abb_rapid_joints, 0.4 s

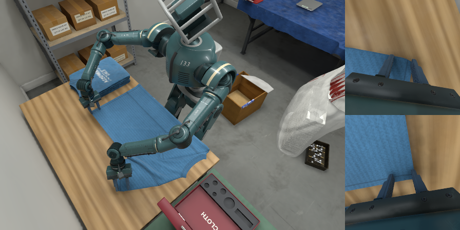R joints 83 52 -105 84 -92 69 -56, 499 -323 822, 0 1 -100, 100 -1 0, 42. L joints 74 13 -95 52 -127 80 -75, 633 195 820, 28 41 -87, 84 -54 1, 42. Torso joints 395. Base. Camera 683 623 1871, -39 -46 -80, -76 65 0
T_ROB_R: MoveAbsJ [82.7,51.9,-105.1,84.0,-92.0,68.5,-56.5], vmax, fine, tool0;
T_ROB_R: g_MoveTo 41.9;
T_ROB_L: MoveAbsJ [74.3,13.4,-94.8,52.2,-127.3,79.5,-75.3], vmax, fine, tool0;
T_ROB_L: g_MoveTo 42.3;
Set_torso [395.4];
Set_base [0.0,0.0,0.0];

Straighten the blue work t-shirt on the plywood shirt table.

T_ROB_R: MoveAbsJ [81.9,51.4,-105.2,83.3,-92.2,67.8,-56.7], vmax, fine, tool0;
T_ROB_L: MoveAbsJ [73.7,12.8,-95.0,50.9,-127.4,78.7,-75.5], vmax, fine, tool0;
